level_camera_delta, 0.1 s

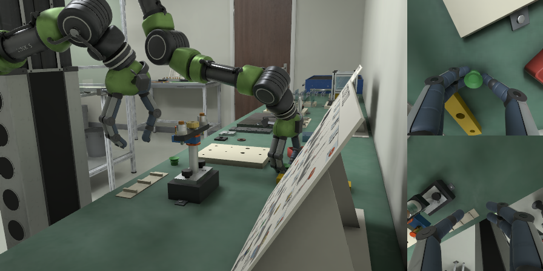R -147 150 652, 0 100 0, -80 0 -61, 40, tips 0 -29 145, 12 28 147, -12 28 147. L 217 295 864, -3 100 -2, 80 3 60, 20, tips 0 18 146, 12 -17 147, -12 -19 147. Base. Camera 313, -1 23 97, 100 3 0

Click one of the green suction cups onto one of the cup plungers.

R500500500500500500501t500500500i500501500m500500500 L500500500500500500483t500497500i500507499m500505500 B500500500
